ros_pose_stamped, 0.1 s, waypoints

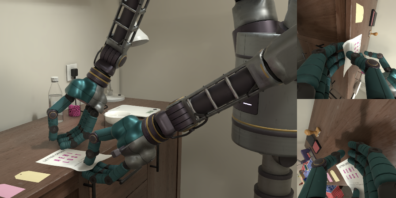R 796 -195 36, 57 -4 -82, -82 -9 -57, 9, tips 0 -20 232, 37 17 235, 0 17 235, -37 17 234. L 719 18 6, 59 -59 -55, 39 -38 84, 0, tips 0 13 230, 37 -15 235, 0 -14 231, -37 -15 235. Camera 927 1078 438, -34 -92 -21, -94 34 1
right_pose: {position: {x: 0.7957, y: -0.1950, z: 0.0364}, orientation: {x: -0.700, y: 0.648, z: -0.233, w: 0.188}}
right_gripper: {position: 0.0095}
right_thumb: {thumb_x: 0.0000, thumb_y: -0.0205, thumb_z: 0.2319}
right_index: {index_x: 0.0368, index_y: 0.0173, index_z: 0.2346}
right_middle: {middle_x: 0.0000, middle_y: 0.0173, middle_z: 0.2346}
right_ring: {ring_x: -0.0368, ring_y: 0.0168, ring_z: 0.2345}
left_pose: {position: {x: 0.7189, y: 0.0176, z: 0.0065}, orientation: {x: 0.812, y: 0.340, z: 0.180, w: 0.440}}
left_gripper: {position: 0.0000}
left_thumb: {thumb_x: 0.0000, thumb_y: 0.0128, thumb_z: 0.2297}
left_index: {index_x: 0.0368, index_y: -0.0150, index_z: 0.2351}
left_middle: {middle_x: 0.0000, middle_y: -0.0137, middle_z: 0.2306}
left_ring: {ring_x: -0.0368, ring_y: -0.0150, ring_z: 0.2351}

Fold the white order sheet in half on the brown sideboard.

right_pose: {position: {x: 0.7955, y: -0.1951, z: 0.0324}, orientation: {x: -0.703, y: 0.645, z: -0.237, w: 0.184}}
right_gripper: {position: 0.0101}
right_thumb: {thumb_x: 0.0000, thumb_y: -0.0206, thumb_z: 0.2318}
right_index: {index_x: 0.0369, index_y: 0.0177, index_z: 0.2347}
right_middle: {middle_x: 0.0000, middle_y: 0.0177, middle_z: 0.2347}
right_ring: {ring_x: -0.0369, ring_y: 0.0296, ring_z: 0.2384}
left_pose: {position: {x: 0.7194, y: 0.0175, z: 0.0058}, orientation: {x: 0.815, y: 0.341, z: 0.177, w: 0.434}}
left_thumb: {thumb_x: 0.0000, thumb_y: 0.0072, thumb_z: 0.2274}
left_index: {index_x: 0.0369, index_y: -0.0130, index_z: 0.2343}
left_middle: {middle_x: 0.0000, middle_y: -0.0022, middle_z: 0.2267}
left_ring: {ring_x: -0.0369, ring_y: -0.0129, ring_z: 0.2343}
